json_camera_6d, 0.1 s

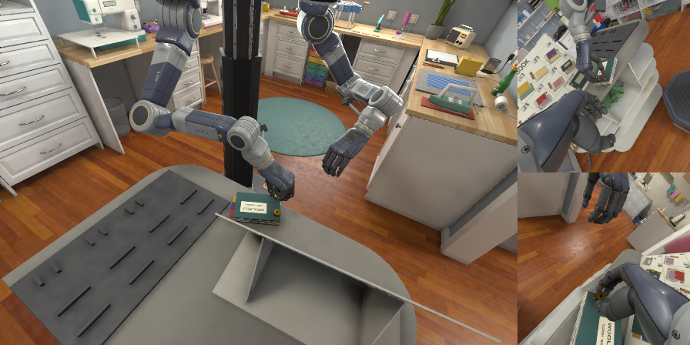R 60 68 725, -8 72 69, 96 24 -14, 13, tips 13 31 124, 24 59 125, 6 59 125, -10 43 56, -22 42 51. L 246 -21 767, -7 73 68, 83 -34 45, 41, tips 15 -19 124, 21 -75 125, 4 -74 125, -12 -75 121, -28 -76 109. Base. Camera 597, 7 -72 -69
{"right": {"position": [0.060, 0.068, 0.725], "rotation": [0.265, -0.650, 0.712, 0.961, 0.237, -0.141], "gripper": 0.013, "thumb": [0.013, 0.031, 0.124], "index": [0.024, 0.059, 0.125], "middle": [0.006, 0.059, 0.125], "ring": [-0.010, 0.043, 0.056], "little": [-0.022, 0.042, 0.051]}, "left": {"position": [0.246, -0.021, 0.767], "rotation": [-0.559, -0.597, 0.575, 0.826, -0.341, 0.449], "gripper": 0.041, "thumb": [0.015, -0.019, 0.124], "index": [0.021, -0.075, 0.125], "middle": [0.004, -0.074, 0.125], "ring": [-0.012, -0.075, 0.121], "little": [-0.028, -0.076, 0.109]}, "base": [0.000, 0.000, 0.000]}

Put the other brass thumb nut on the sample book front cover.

{"right": {"position": [0.060, 0.072, 0.728], "rotation": [0.265, -0.650, 0.713, 0.961, 0.236, -0.142], "gripper": 0.000, "thumb": [0.016, 0.048, 0.119], "index": [0.022, 0.051, 0.122], "middle": [0.006, 0.052, 0.123], "ring": [-0.010, 0.043, 0.056], "little": [-0.021, 0.042, 0.051]}, "left": {"position": [0.246, -0.021, 0.767], "rotation": [-0.559, -0.597, 0.575, 0.826, -0.342, 0.448], "gripper": 0.040, "thumb": [0.015, -0.019, 0.124], "index": [0.021, -0.074, 0.125], "middle": [0.004, -0.074, 0.125], "ring": [-0.012, -0.075, 0.121], "little": [-0.028, -0.076, 0.109]}, "base": [0.000, 0.000, 0.000]}
